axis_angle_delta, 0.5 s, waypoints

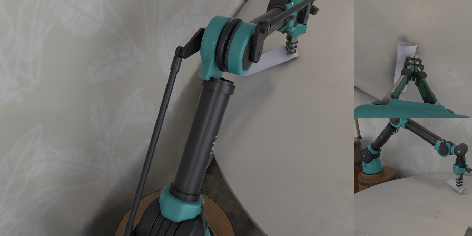R 994 -11 781, -1 0 -100, -65 -76 0, 0. Camera 45 -322 1810, 41 41 -81, 53 -83 -16

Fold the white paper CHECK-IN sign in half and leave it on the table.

position: 0.7 -0.6 -2.9; rotation: 0.02 -0.31 0.95 0.3; gripper: 0.1
